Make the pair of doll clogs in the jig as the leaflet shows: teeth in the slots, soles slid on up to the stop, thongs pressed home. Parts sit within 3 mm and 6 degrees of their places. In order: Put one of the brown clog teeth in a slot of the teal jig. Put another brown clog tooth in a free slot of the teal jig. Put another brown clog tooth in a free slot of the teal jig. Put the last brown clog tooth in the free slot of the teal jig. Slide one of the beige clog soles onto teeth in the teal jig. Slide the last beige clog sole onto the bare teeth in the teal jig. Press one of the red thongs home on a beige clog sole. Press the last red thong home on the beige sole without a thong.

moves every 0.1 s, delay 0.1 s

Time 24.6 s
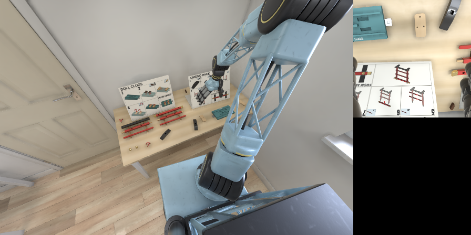C555 R563671419500600500404500473152t500408676i530590678m500590678r470590678e563521335

hold
R500494500t500503500i500497500m500497500r500497500
R499484501500501500500t500507500i500493500m500493500r500493500
R498472503500502500500t500510500i500490500m500490500r500490500
R496463505500503500500t500510499i500490499m500490499r500490499
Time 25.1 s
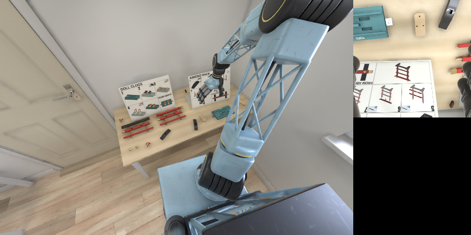C555 R562667419500600500404500474148t500413677i530584679m500584679r470584679e562521334

R489462514500504500500t500509499i500490499m500490499r500490499
R479466528500505500500t500507500i500490500m500490500r500490500
R469477543499505500500t500506500i500490500m500490500r500490500
R465489551499506500500t500507500i500490500m500490500r500490500
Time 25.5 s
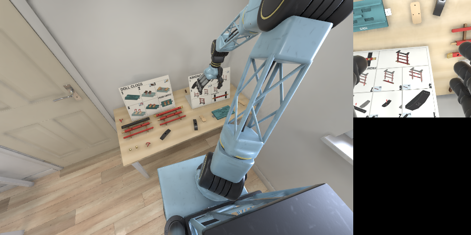C555 R556651427500600500402500480124t500423676i530571678m500571678r470571678e558518330

R463497555500507500500t500507500i500489500m500489500r500489500
R461500556500507500500t500508499i500489500m500489500r500489500
R462502557501507500500t500508499i500489500m500489500r500489500
R464503556501507500500t500509500i500489500m500489500r500489500
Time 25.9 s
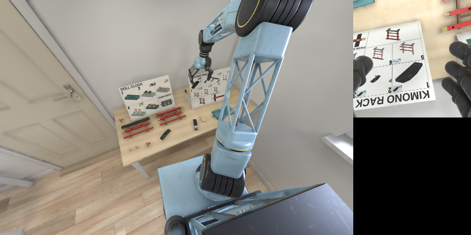C555 R540649450500600499401500489102t500432676i530558678m500558678r470558678e554526346

R465502554501506500500t500509500i500489500m500489500r500489500
R463502553501506500500t500510500i500489500m500489500r500489500
R465502549501505500500t500511500i500488500m500488500r500488500
R470501542501504500500t500510500i500488500m500488500r500488500
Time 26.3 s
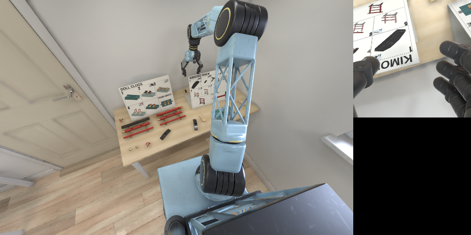C555 R525650472500600499400500499079t500442676i530544678m500544678r470544678e547540364

R476500534501503500500t500510500i500488500m500488500r500488500
R479500528501502500500t500511500i500489500m500489500r500489500
R483501522t500511500i500489500m500489500r500489500
R489501516501501500500t500512500i500495500m500495500r500495500
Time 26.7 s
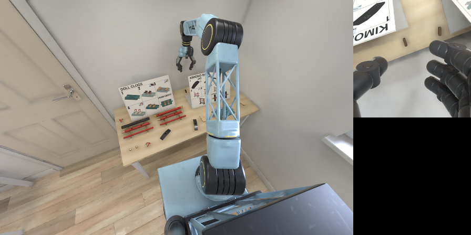C555 R515650486500600499400500502052t500454676i530530678m500530678r470530678e539554376

R494500510t500512500i500495500m500495500r500495500
Rt500512500
Ri500499500m500499500r500499500
Rt500507498i500495499m500495499r500495499
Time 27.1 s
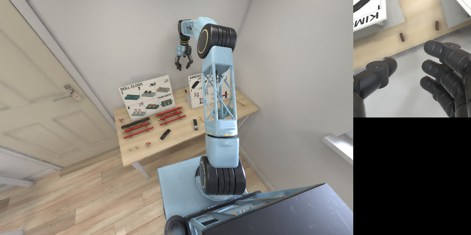C555 R513650490500600499400500503033t500468676i530524678m500524678r470524678e537559379

Rt500501500i500499500m500499500r500499500
Rt500503500
Rt500506498i500498499m500498499r500498499
Rt500514496i500493498m500493498r500493498
Rt500501500i500501500m500501500r500501500
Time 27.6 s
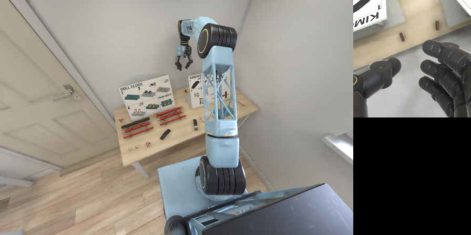C555 R513650490500600500400500503026t500473675i530522678m500522678r470522678e537559379

R500503500t500497502
R500507501501499500500
R500514502501498499500
R500519502502497498500
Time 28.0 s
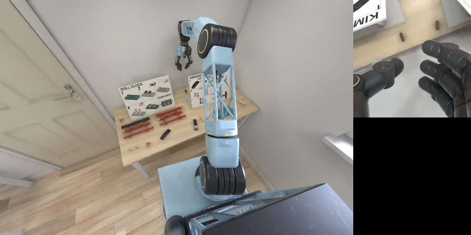C555 R513652490500600500400500503024t500475675i530522677m500522677r470522677e537559379

R499525502502497498500
R498529503502497498500
R499532503502497498500
R500534503502496497500
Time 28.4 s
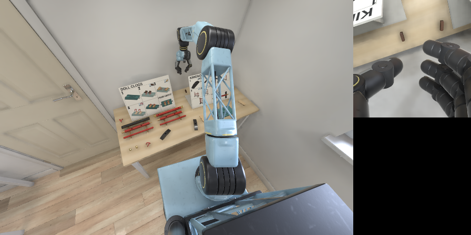C555 R513662491503600502400503499025t500474676i530523678m500523678r470523678e536561381

R500534503503496497500
R499535502502496498500
R498534501502497498500
R498533501502497498500
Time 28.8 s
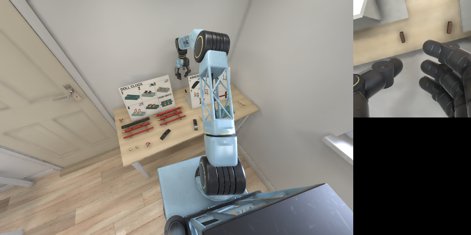C555 R512676492506600505400507493025t500474676i530523678m500523678r470523678e534566384

R498532501501497498500
R499531500501498498500
R500531500501498498500
R500531499501498499500
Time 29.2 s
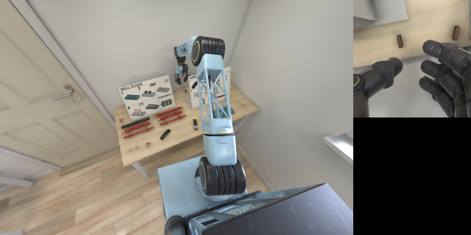C555 R512690493509599507401510490025t500474676i530523678m500523678r470523678e532572387

R502532501501498499500
R504531503501498499500
R506528508500496500500
R509525512500494501500
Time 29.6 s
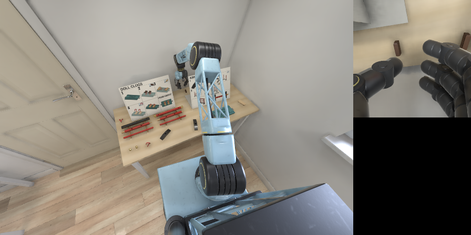C555 R513703493511599508402512487025t500474676i530523678m500523678r470523678e531578390

R514520513499491502500
R516514511498489504500
R517509509497488505500
R514507506496489505500
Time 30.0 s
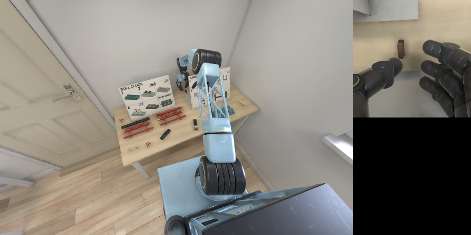C555 R519712499506600506404507473025t500474676i530523678m500523678r470523678e539591395

R510504504497491504500
R508503503498493503500
R506501502499495502500
R504502501499497501500
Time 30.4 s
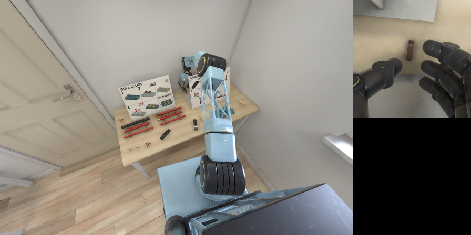C555 R522714500500600503408501461025t500474676i530523678m500523678r470523678e543595396

R502501500
R501501500499499500500
R500500500
R499500500500500500500
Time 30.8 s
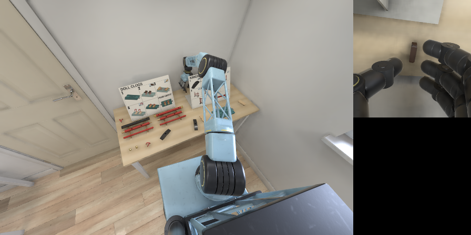C555 R523715501499600501409500458025t500474676i530523678m500523678r470523678e545597397

hold
hold
hold
R500508499
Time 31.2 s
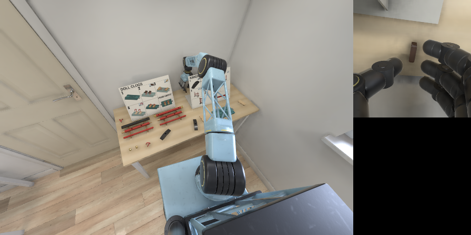C555 R523715501499600501409500458025t500474676i530523678m500523678r470523678e544597397

R499516497
R500521497
R501520498
R501515499
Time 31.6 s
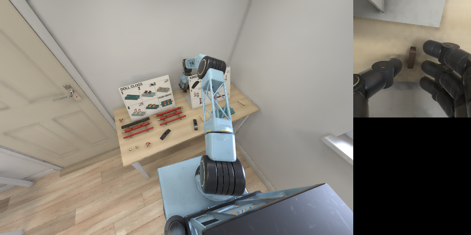C555 R523720500499600501409500458025t500474676i530523678m500523678r470523678e544599397

R500510500
R499504500
hold
hold
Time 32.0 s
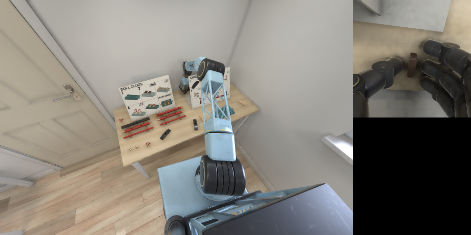C555 R523725500500600501409500458025t500474676i530523678m500523678r470523678e544602398

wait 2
Rt500503500i500498500m500498500r500498500
R500500500t500505500i500496500m500496500r500496500
R500499500
Rt500505500i500496500m500496500r500496500
Rt500505500i500496500m500496500r500496500
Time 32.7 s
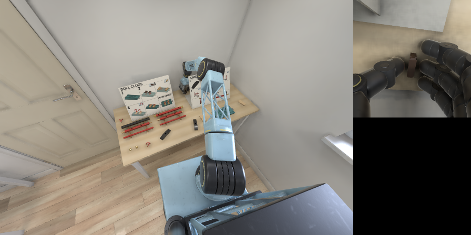C555 R523725500500600501409500458019t500478676i530520678m500520678r470520678e544602398

R500498501t500505500i500496500m500496500r500496500
R499495501500501500500t500505500i500496500m500496500r500496500
R497491500500502500500t500505500i500496500m500496500r500496500
R493487498501504499500t500505500i500496500m500496500r500496500
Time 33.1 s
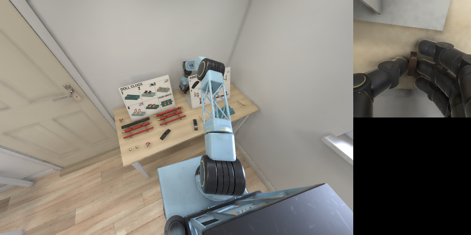C555 R523724500499600501409500459009t500483676i530515678m500515678r470515678e544602398

R490484496501506499500t500499500i500496500m500501500r500496500
R486482493501509498500i500496501r500496501
R483481491501512497500i500496500r500496500
R481479490502512497500t500502500i500501500m500499500r500501500
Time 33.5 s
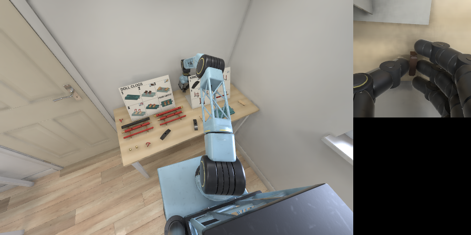C555 R519718498501600503406502467009t500484676i530511678m500516678r470511678e541595396

R483477490502512498500t500506498i500500499m500497499r500500499
R487475490501511498500t500508497i500499499m500496499r500499499
R490474490500510498500t500508497i500497499m500495498r500497499
R491472491499509499500t500506498
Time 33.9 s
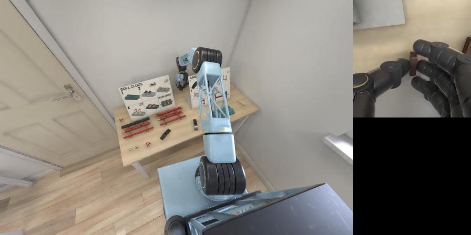C555 R512708494505600505401506484006t500486675i530509677m500516678r470509677e534584392

R493469494499509500500m500494498
R495468495499509500500m500493498
R496468496499509500500
R498469496499509501500
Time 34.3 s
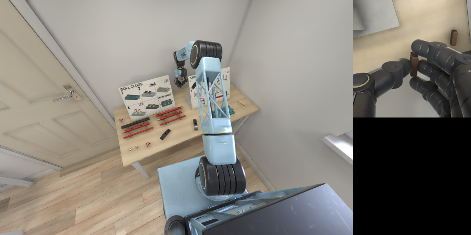C555 R509696491507600504400507498005t500488675i530507677m500516678r470507677e531575388

R500468497499510501500
R501467497499510501500
R500466498499511501500
R500467497499512502500
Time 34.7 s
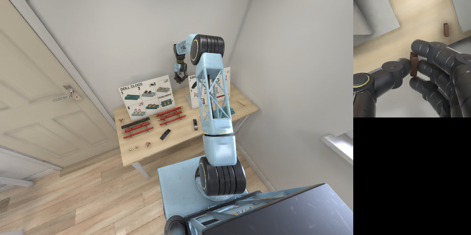C555 R509682490506600502401506512005t500488675i530507677m500516678r470507677e531568385

R501467497499512502500
R502467496499512502500
R503466497500513502500
R504468499500513502500
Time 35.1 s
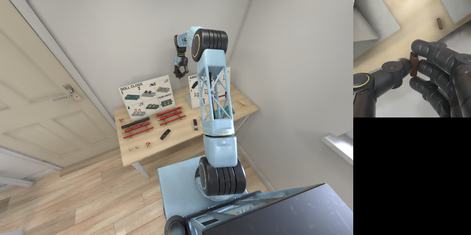C555 R509668488503600501404503529005t500488675i530507677m500516678r470507677e531562381

R504470502499512501500
R503475503499511501500
R502479502500509501500
R502482500500507501500t500504499m500492498
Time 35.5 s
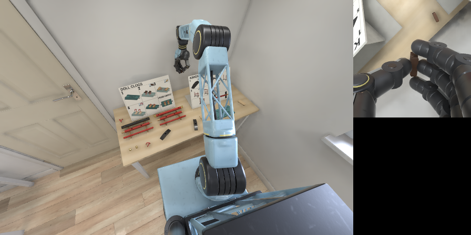C555 R510656489501600500411501545005t500488675i530507677m500516678r470507677e531558378

R500486500500506501500
R499492500
hold
hold
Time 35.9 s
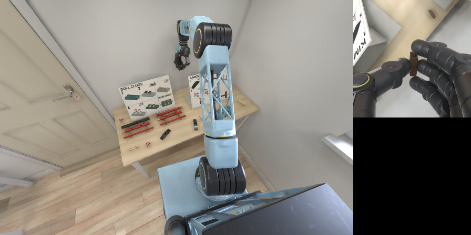C555 R511650489500600500415500553005t500487676i530507677m500516679r470507677e532556377

hold
hold
R500500500
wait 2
R504492496500502500500
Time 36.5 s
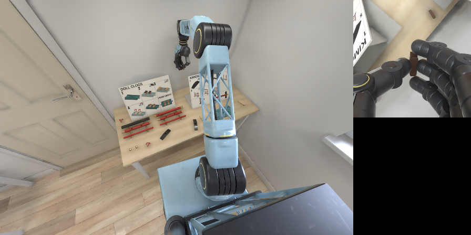C555 R511650489500600500415500553005t500487676i530507677m500516679r470507677e531557377

R509485491500504500500
R520484482500505500500t500505498i500499500m500492497r500499500
R530489473500506500500
R541495465500509500500
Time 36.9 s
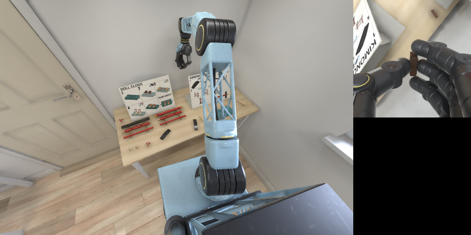C555 R515646485500600500417500556005t500487676i530507677m500516679r470507677e534551374

R547498459500511500500
R548500455500513500500
R548499454500513500500
R546498454499514500500
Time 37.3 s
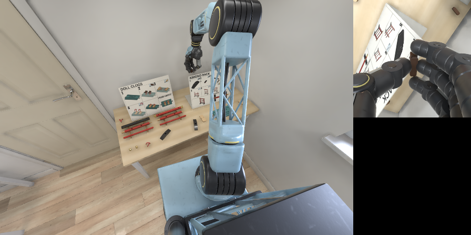C555 R533645469500600501427499568005t500487676i530506677m500515679r470506677e541536359

R545499454499514500500
R546504455499514499500
R546510455499514499500
R542524460499513499500
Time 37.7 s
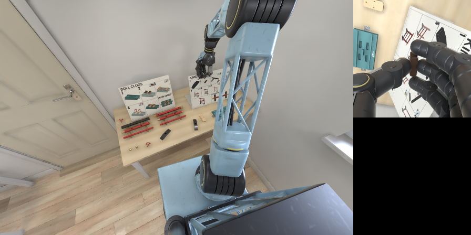C555 R552645450500600501442499582005t500487676i530506677m500515679r470506677e547525345

R536538466499512500500
R526551477500511500500
R516559485500510499500
R507564493500507499500
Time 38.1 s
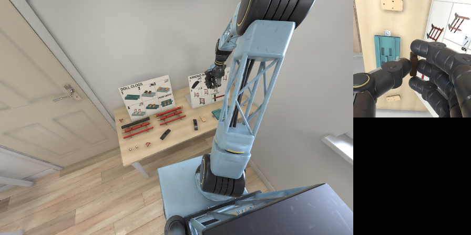C555 R568660435501600501458499591005t500487676i530506677m500515679r470506677e551523342

R502566498
R500565499m500491497
R499564498500500500500
R498560499
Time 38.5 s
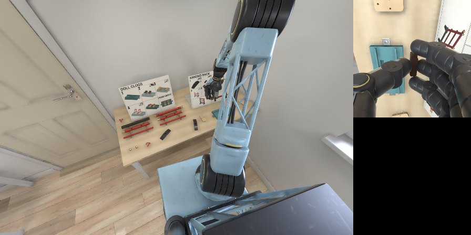C555 R570687433501600500464500593005t500487676i530506677m500515679r470506677e553534355

R499556500
R500549500
R500542500
R499533501
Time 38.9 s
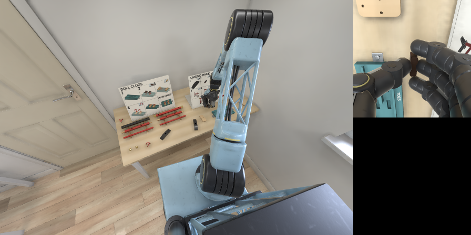C555 R570711433501600500464501593005t500487676i530506677m500515679r470506677e556547368

R499525501
R499516500
R500509500
hold
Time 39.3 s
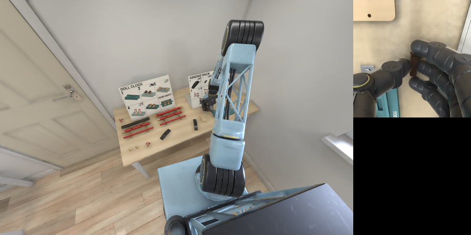C555 R570722433501600500464500593005t500487676i530506677m500515679r470506677e557554374

hold
hold
R500500500
hold
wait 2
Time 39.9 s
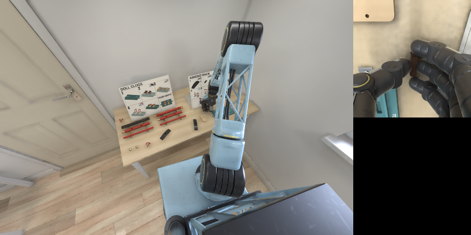C555 R570723433501600500464500593005t500487676i530506677m500515679r470506677e557555375

R500500500
R501501500
R501503500
R501504501
R501503501
R500500500
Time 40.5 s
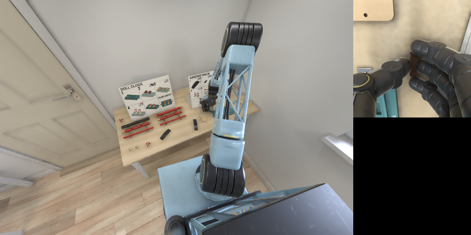C555 R570724434501600500464500593004t500487676i530506677m500515679r470506677e557555375

hold
hold
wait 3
Rt500504499
Rt500502500m500496499
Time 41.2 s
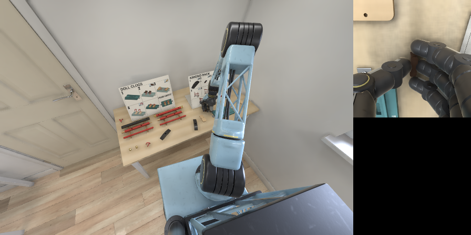C555 R570724433501600500464500593004t500487676i530506677m500515679r470506677e557555375

Rt500500499m500501500
Rt500500499i500501500r500501500
R500500500t500499500m500501500
Ri500502500r500502500
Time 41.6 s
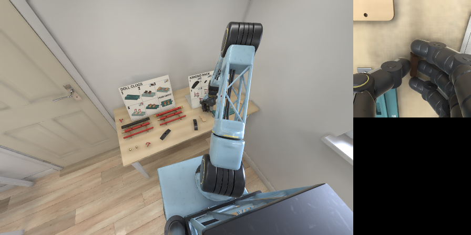C555 R570724433501600500464500593007t500486675i530507677m500517679r470507677e557555375

Rt500497500i500503500m500502500r500503500
Rt500493500i500508500m500506499r500508500
Rt500490500i500512501m500508499r500512501
Rt500489500i500514501m500509499r500514501
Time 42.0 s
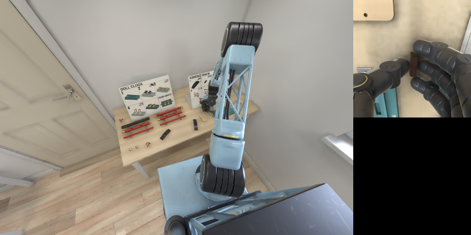C555 R570724433501600500464500593012t500483676i530510677m500519679r470510677e557555375

Rt500489500i500514501m500510500r500514501
Rt500490500i500512500m500509500r500512500
Ri500508500m500505500r500508500
hold
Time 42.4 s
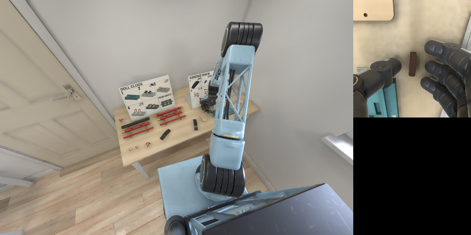C555 R570724433501600500464500593036t500471676i530527678m500530678r470527678e557555375

Rm500499500
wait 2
R501500499
R501499499
R501497500
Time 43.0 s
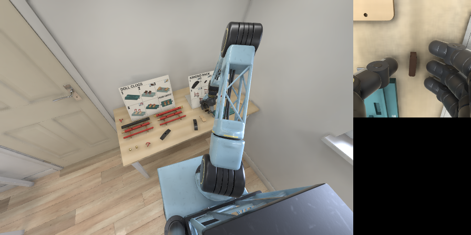C555 R570724433501600500464500593041t500467676i530531678m500531678r470531678e557555375

R500493500
R500490500500497500500
R500488500500493500500
R501490500500487500500
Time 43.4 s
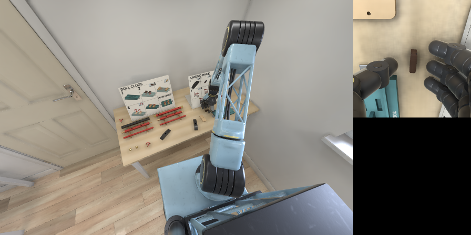C555 R570722433501600501463500593041t500467676i530531678m500531678r470531678e557554374

R501491500500481500500
R501491500500476500500
R501490501500472500500
R501491501499469500500
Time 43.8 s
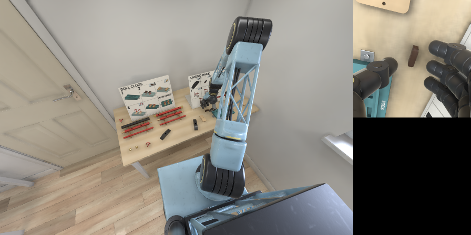C555 R570718433501600501440500580041t500467676i530531678m500531678r470531678e561551371

R501492500499469500500
R500492500500469501500
R500491500500469501500
R500491500499469500500
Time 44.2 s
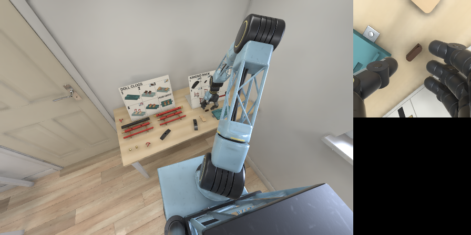C555 R571714434501600501411500545041t500467676i530531678m500531678r470531678e568549368

R499491500499470500500
R499492500500471500500
R501493501500472500500
R500498502500474500500
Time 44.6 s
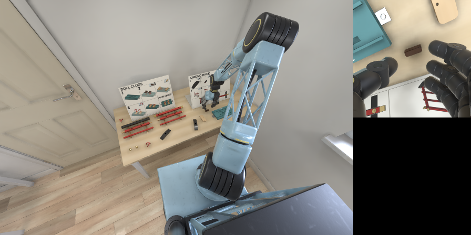C555 R570710434500600500400500502041t500467676i530531678m500531678r470531678e575548364

R498504502499478500500
R499508501500483501500
R500509500500488501500
R501510499500493500500
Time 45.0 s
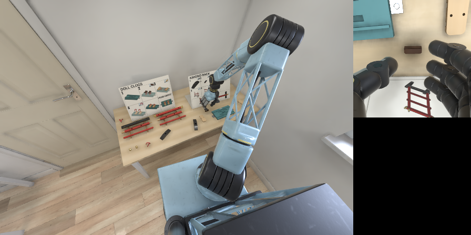C555 R570711434500600500405500470041t500467676i530531678m500531678r470531678e580550364

R500510500
R500507500
hold
hold
